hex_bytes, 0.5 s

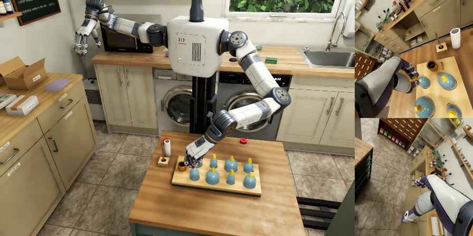R -428 385 1196, 0 100 0, -42 0 -91, 96, tips 15 -12 123, 21 106 124, 4 106 125, -13 107 122, -28 104 102. L 57 715 738, 0 100 1, 97 0 24, 7, tips 15 -36 124, 24 -58 125, 5 -59 125, -10 -42 56, -22 -42 51. Base. Camera 818, -1 55 83, 100 2 0

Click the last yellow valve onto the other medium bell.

80080080080080080000080080080080080080080080080080080080080080080080880789A800800800FFF800800800800800800800800800800800800800800800800800800
